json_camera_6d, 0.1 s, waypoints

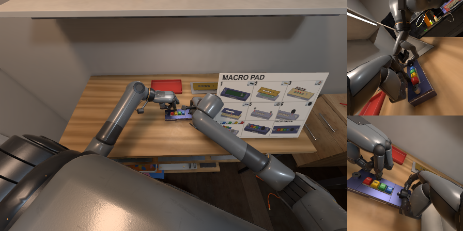R 99 -14 693, -14 56 82, 10 -81 58, 8, tips 17 29 107, 25 63 108, 6 44 66, -13 42 58. L 3 -37 700, 41 47 78, -90 32 29, 0, tips 23 -44 81, 24 -49 124, 6 -44 75, -13 -41 67. Head 22 56. Camera 595, 0 -56 -83
{"right": {"position": [0.099, -0.014, 0.693], "rotation": [-0.986, -0.159, -0.057, 0.097, -0.811, 0.577], "gripper": 0.008, "thumb": [0.017, 0.029, 0.107], "index": [0.025, 0.063, 0.108], "middle": [0.006, 0.044, 0.066], "ring": [-0.013, 0.042, 0.058]}, "left": {"position": [0.003, -0.037, 0.700], "rotation": [0.112, 0.823, -0.557, -0.905, 0.316, 0.286], "gripper": 0.000, "thumb": [0.023, -0.044, 0.081], "index": [0.024, -0.049, 0.124], "middle": [0.006, -0.044, 0.075], "ring": [-0.013, -0.041, 0.067]}, "head": [0.382, 0.978]}

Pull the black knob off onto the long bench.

{"right": {"position": [0.099, -0.017, 0.693], "rotation": [-0.986, -0.159, -0.058, 0.097, -0.811, 0.578], "gripper": 0.000, "thumb": [0.018, 0.032, 0.106], "index": [0.026, 0.061, 0.107], "middle": [0.006, 0.045, 0.065], "ring": [-0.013, 0.042, 0.059]}, "left": {"position": [0.005, -0.032, 0.706], "rotation": [0.113, 0.822, -0.558, -0.908, 0.314, 0.279], "gripper": 0.000, "thumb": [0.023, -0.044, 0.081], "index": [0.024, -0.047, 0.123], "middle": [0.006, -0.044, 0.075], "ring": [-0.013, -0.041, 0.067]}, "head": [0.376, 0.977]}
